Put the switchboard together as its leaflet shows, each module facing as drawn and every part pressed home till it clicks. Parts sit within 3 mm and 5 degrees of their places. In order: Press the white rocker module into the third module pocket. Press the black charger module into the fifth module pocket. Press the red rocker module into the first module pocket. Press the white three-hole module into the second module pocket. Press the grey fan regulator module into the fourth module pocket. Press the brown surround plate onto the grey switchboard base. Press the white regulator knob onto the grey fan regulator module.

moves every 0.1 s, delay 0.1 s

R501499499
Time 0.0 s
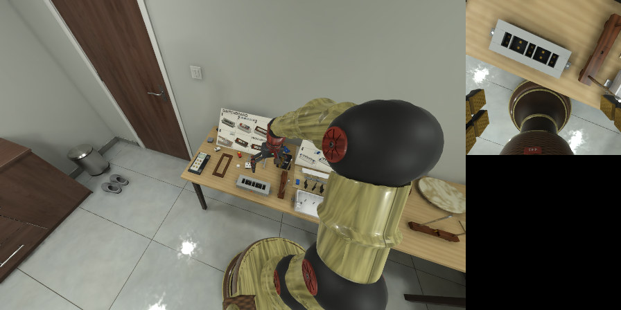C551 R546669366498600500599502512132e547537282

B501502500
B505506500
B510512500
B515519500
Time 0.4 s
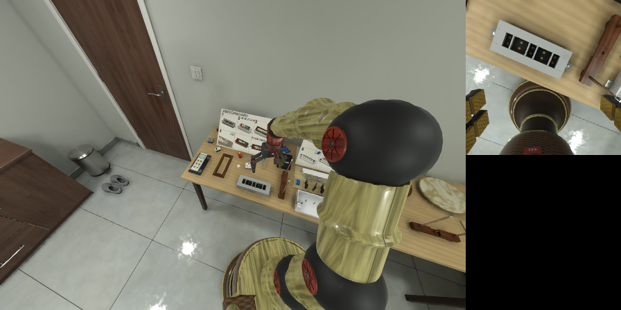C551 R546669367498600500599502512132e546538284

B519526500
B524532500
B528537500
B532542500
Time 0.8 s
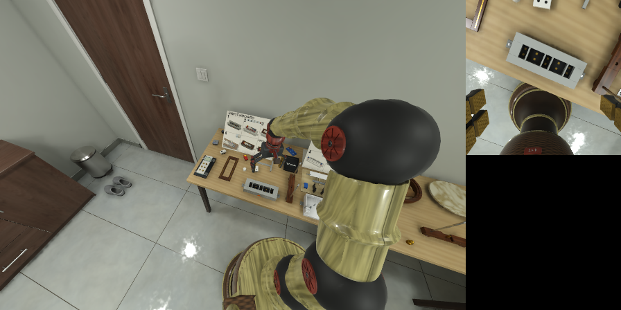C551 R546669367498600500599502512132e546537283

B535546499
R499498499 B538550499
B541553500
B543555500
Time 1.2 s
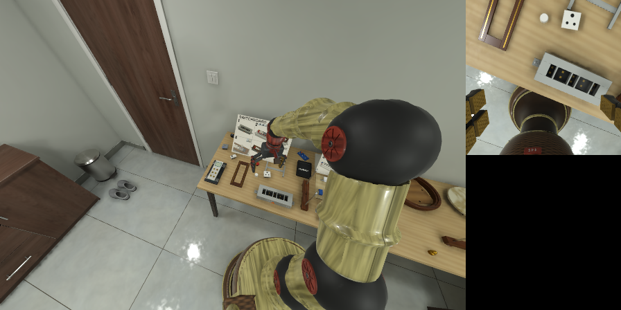C551 R546669366498600500599502512132e550537281

B544557500
B544558500
B544558500
B544557500
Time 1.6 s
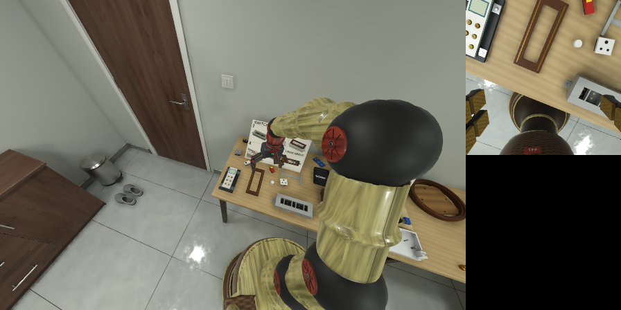C551 R546669366498600500599502512132e547537282

B543556500
B541554499
B539551499
B536547500
